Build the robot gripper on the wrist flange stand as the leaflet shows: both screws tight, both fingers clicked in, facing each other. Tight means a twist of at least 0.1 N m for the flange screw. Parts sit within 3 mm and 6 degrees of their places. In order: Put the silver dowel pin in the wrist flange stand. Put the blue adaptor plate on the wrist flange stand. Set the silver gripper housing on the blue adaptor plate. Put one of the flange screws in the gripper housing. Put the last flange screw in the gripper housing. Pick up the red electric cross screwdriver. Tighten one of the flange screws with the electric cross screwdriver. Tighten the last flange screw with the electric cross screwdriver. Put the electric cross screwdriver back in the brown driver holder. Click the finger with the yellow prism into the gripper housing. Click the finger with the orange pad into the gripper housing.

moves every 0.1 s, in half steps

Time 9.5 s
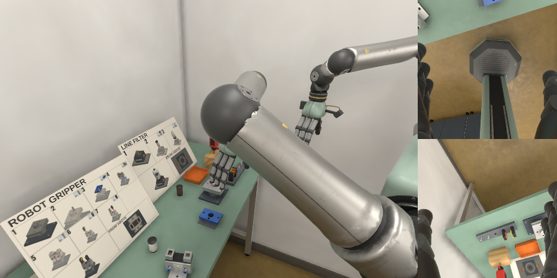C525 R600592452501600500425501434126t500425645i523574647m500574647r477574647e675508437 L520607411500600500574501567126t500576645i523426647m500426647r477426647e509529339

R500498498 L500498498
R500496498 L500496498
R502488498e496490502 L502488498e500490504
R502476496e496478502 L502478496e500478502
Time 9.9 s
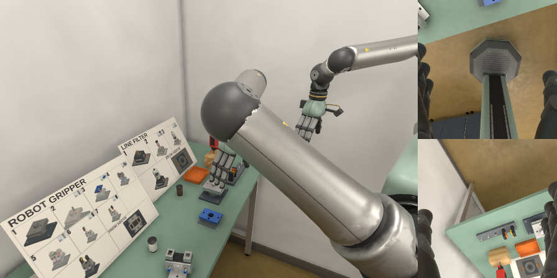C525 R600591452501600500425501434126t500425645i523574647m500574647r477574647e675507437 L520606411500600499574501567126t500576645i523426647m500426647r477426647e509528339

R502466496e496466504 L502466496e500468502
R500460496e494460501 L500458496e500462504
R500450498e494456499 L500450498e502458504
R500446498e494456495 L500448498e504456502
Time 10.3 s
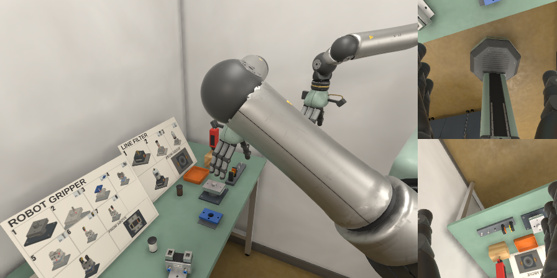C525 R600580452501600500425501434126t500425645i523574647m500574647r477574647e675499437 L520595411500600499574501567126t500576645i523426647m500426647r477426647e509520339

R500450498e494456497 L502450498e504456502
R502458496e496458502 L502456498e502460504
R502458496e496458502 L502458498e500460504
R500458498e494458501 L502460498e500460504
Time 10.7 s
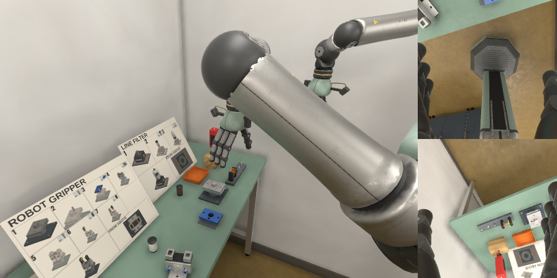C525 R600571452501600500425501434126t500425645i523574647m500574647r477574647e675489436 L520586411500600499574501567126t500576645i523426647m500426647r477426647e509510339

R500456498e494458501 L500456496e502458502
R502460498e496460502 L500460496e500462502
R502458496e496460502 L502458496e500462504
R500456496e494458501 L502456498e502460504
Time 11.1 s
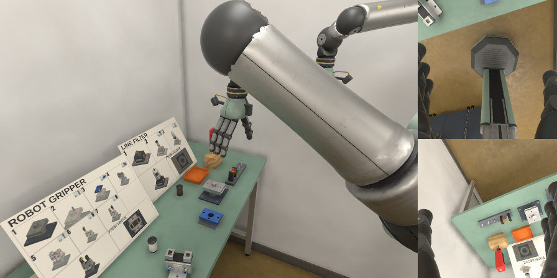C525 R600561452501600500425501434126t500425645i523574647m500574647r477574647e675480436 L520576411500600499574501567126t500576645i523426647m500426647r477426647e509501339

R500460498e494460503 L500460498e502462504
R500460498e494460503 L500460498e500462504
R502458498e496460502 L500458498e502460504
R502458496e496460502 L502458498e502460504
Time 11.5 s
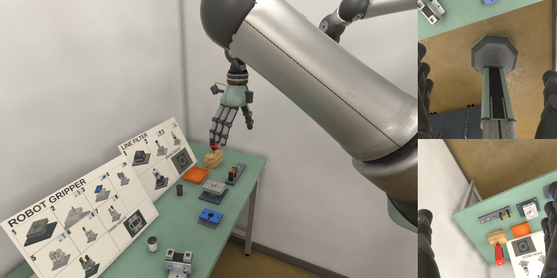C525 R600552452501600500425501434126t500425645i523574647m500574647r477574647e675471436 L520567411500600499574501567126t500576645i523426647m500426647r477426647e509492339

R500458496e494460501 L502460496e500462504
R500458496e494460501 L502458496e500462502
R500460498e494460501 L500460496e500462504
R502462498e496460504 L500462498e500462504
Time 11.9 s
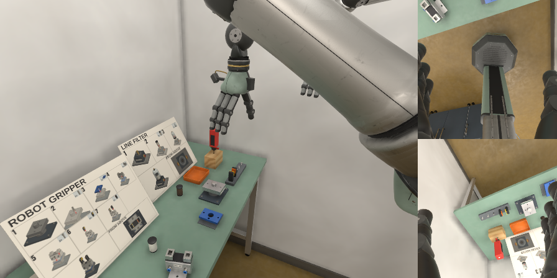C525 R600544452501600500425501434126t500425645i523574647m500574647r477574647e675462436 L520559411500600499574501567126t500576645i523426647m500426647r477426647e509483339

R502466496e495462506 L500466498e498464504
R500474496e495470508 L502474496e498472504
R500484498e493482505 L502484496e498484504
hold
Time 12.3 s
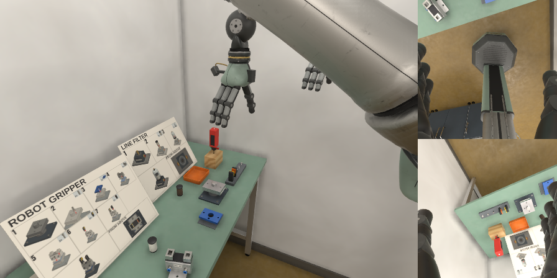C525 R600539452501600500425501434126t500425645i523574647m500574647r477574647e675455437 L520554411500600499574501567126t500576645i523426647m500426647r477426647e508477339

hold
hold
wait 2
B502500501
B508500502
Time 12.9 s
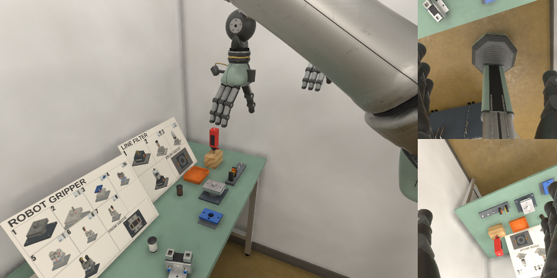C525 R600539452501600500425501434126t500425645i523574647m500574647r477574647e675455438 L520554411500600499574501567126t500576645i523426647m500426647r477426647e508477339

B517500505
B526501508
B534501510
B541501511
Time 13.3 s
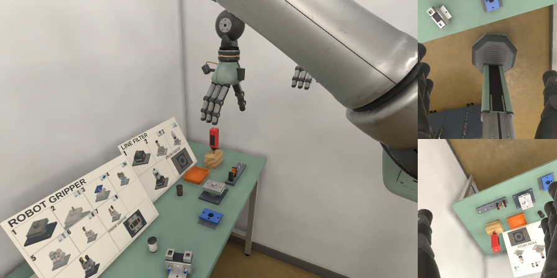C525 R591539459501600500427501432126t500425645i523574647m500574647r477574647e665456446 L512554416500600500573501569126t500576645i523426647m500426647r477426647e501477344

B546502513
B547502514
B548502514
B547501514
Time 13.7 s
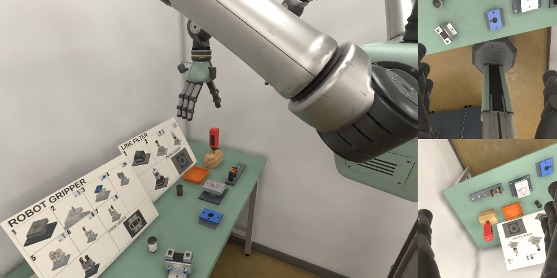C525 R570540473501600500430501429126t500425645i523574647m500574647r477574647e646455462 L493555427500600499570501572126t500576645i523426647m500426647r477426647e486477354

B543501513
B538501511
B532501509
B524501507
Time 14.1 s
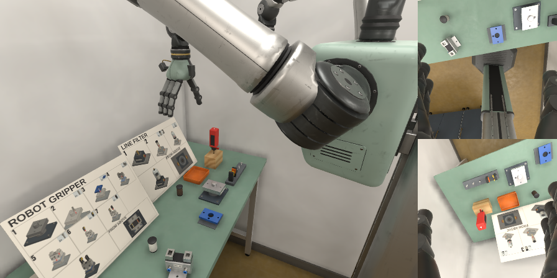C525 R555539482501600500432501427126t500425645i523574647m500574647r477574647e630455475 L479554434500600499568501574126t500576645i523426647m500426647r477426647e474477361

B515501505
hold
hold
hold
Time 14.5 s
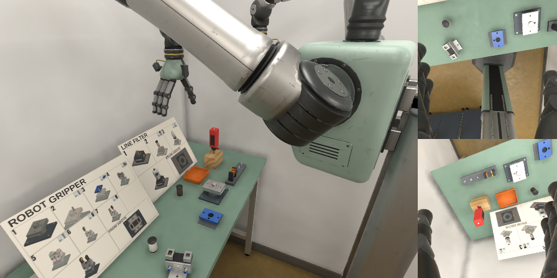C525 R550539485501600500433501426126t500425645i523574647m500574647r477574647e627455478 L474554435500600499567500574126t500576645i523426647m500426647r477426647e471477362

hold
hold
hold
hold
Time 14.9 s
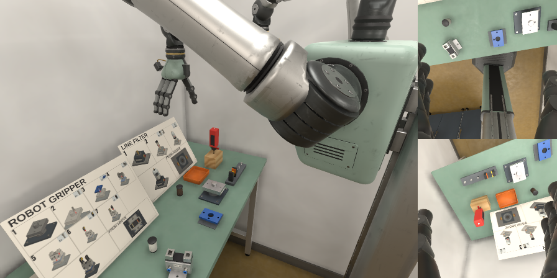C525 R550539485501600500433501426126t500425645i523574647m500574647r477574647e626455478 L475554435500600499567501575126t500576645i523426647m500426647r477426647e471477362

hold
hold
hold
hold
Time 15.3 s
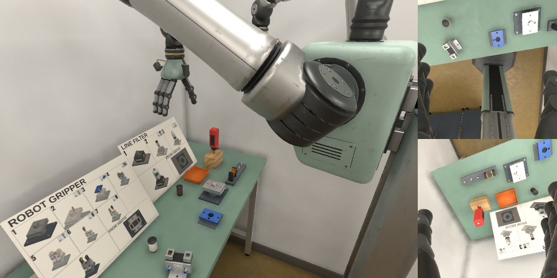C525 R550539485501600500433501426126t500425645i523574647m500574647r477574647e626455478 L475554435500600499567501574126t500576645i523426647m500426647r477426647e471477362

Ri500506498r500506498
Ri500516492r500516492
Ri500516492r500516492
Ri500521486r500521486
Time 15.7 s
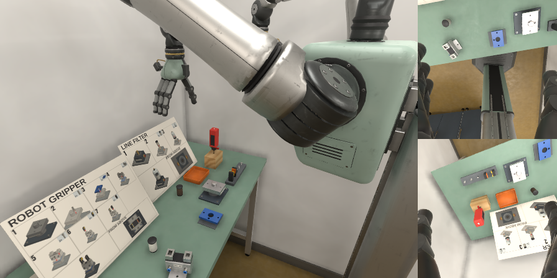C525 R550539485501600500433501426126t500425645i523587641m500574647r477587641e626455478 L475554435500600499567501574126t500576645i523426647m500426647r477426647e471477362

R502498496i500515489r500515489
Ri500511491r500511491
Ri500505496r500505496
hold
